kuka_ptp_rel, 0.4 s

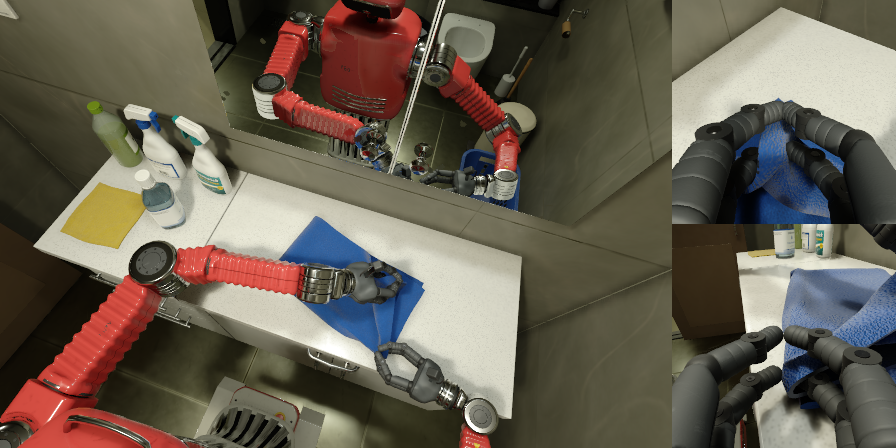R joints -1 57 19 109 -47 74 -158, 430 -310 47, 23 95 -19, 97 -24 -3, 0, tips 18 -8 147, 18 8 147, -18 10 147, -18 -9 147. L joints 100 -2 -86 80 -120 46 -51, 591 -284 116, 46 -69 -56, -83 -56 1, 0, tips 19 4 147, 18 -6 148, -18 -8 147, -18 8 148. Torso joints 313. Camera 257 -206 922, 48 11 -87, 32 -95 5

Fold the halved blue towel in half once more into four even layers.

R: PTP_REL {A1 -1.66, A2 0.35, A3 1.14, A4 0.00, A5 0.75, A6 0.20, A7 -0.84}
R: GRIP(8.5)
R: SET_thumb({thumb_x 0.0, thumb_y -3.4, thumb_z 0.0})
R: SET_index({index_x 0.0, index_y 3.8, index_z -0.4})
R: SET_middle({middle_x 0.0, middle_y 4.6, middle_z -0.5})
R: SET_ring({ring_x 0.0, ring_y -2.8, ring_z -0.2})
L: PTP_REL {A1 -0.09, A2 -0.01, A3 -0.05, A4 -0.04, A5 -0.05, A6 -0.06, A7 0.00}
